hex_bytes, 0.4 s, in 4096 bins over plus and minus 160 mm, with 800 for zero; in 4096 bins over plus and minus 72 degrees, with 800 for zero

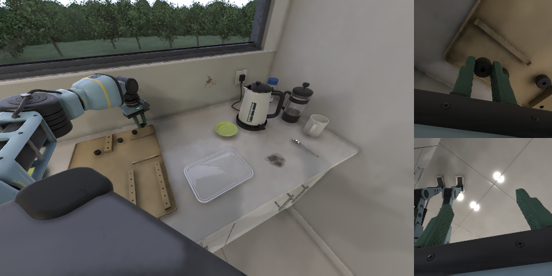R 456 248 -22, 0 100 0, 97 0 -26, 90. L -343 446 581, 0 100 0, -65 0 -76, 23. Base. Head 26 43. Camera 1355, 0 68 73, 100 0 0

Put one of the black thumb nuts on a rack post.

8008008008008008002FBA2A9D33C6800800800FF0800800800800800
